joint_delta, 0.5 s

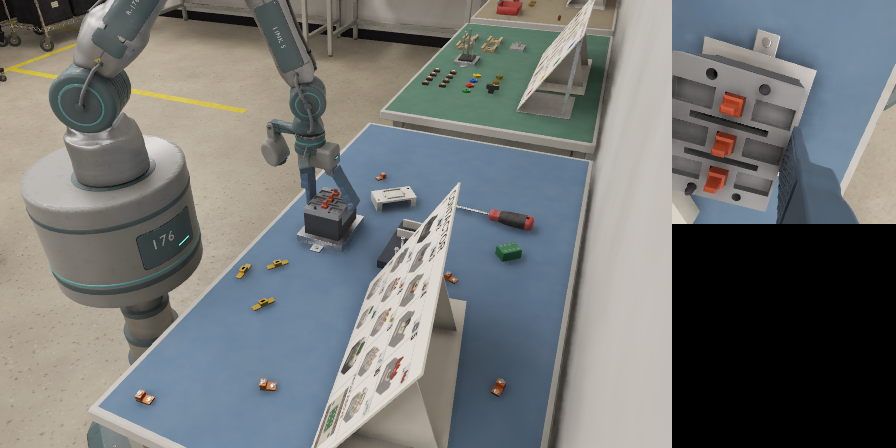R joints -35 34 126 0 20 -63, 381 247 72, 0 1 -100, -99 -13 0, 90. Torso joints 269. Base. Camera 993 -595 732, -45 69 -57, 84 54 -2

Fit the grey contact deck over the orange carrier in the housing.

R499483502499515502500 B500500500
